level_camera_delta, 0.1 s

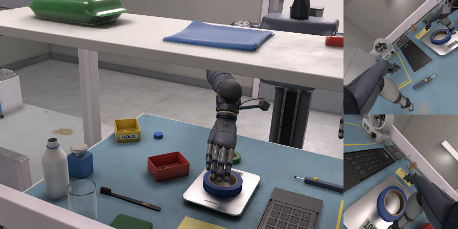R 168 576 960, -1 100 -7, -21 -7 -97, 96, tips 14 -27 114, 21 121 115, 4 122 116, -12 122 112, -29 118 91. L 502 462 1008, 0 100 0, 46 0 89, 96, tips 15 12 123, 21 -106 124, 4 -106 125, -13 -107 122, -28 -104 102. Camera 656, 1 40 92, 100 -3 0

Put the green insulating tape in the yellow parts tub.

R499497500500500500500t501499499i500500500m500499500r500500500l500500500 L500500500
